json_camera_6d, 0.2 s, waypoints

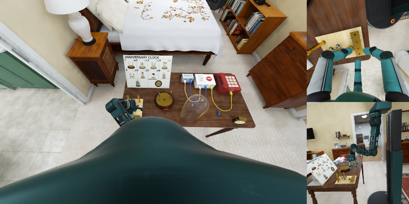R -157 82 760, 0 46 89, -69 64 -34, 34, tips 0 -26 153, 22 12 153, -22 13 153. Base. Head -3 62. Camera 851, 0 -46 -89
{"arm": {"position": [-0.157, 0.082, 0.760], "rotation": [0.727, 0.609, -0.317, -0.686, 0.644, -0.338], "gripper": 0.034, "thumb": [0.000, -0.026, 0.153], "index": [0.022, 0.012, 0.153], "middle": [-0.022, 0.013, 0.153]}, "base": [0.000, 0.000, 0.000], "head": [-0.052, 1.089]}

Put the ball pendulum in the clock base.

{"arm": {"position": [-0.157, 0.082, 0.760], "rotation": [0.727, 0.609, -0.317, -0.686, 0.644, -0.337], "gripper": 0.034, "thumb": [0.000, -0.026, 0.153], "index": [0.022, 0.013, 0.153], "middle": [-0.022, 0.012, 0.153]}, "base": [0.000, 0.000, -0.028], "head": [-0.052, 1.089]}
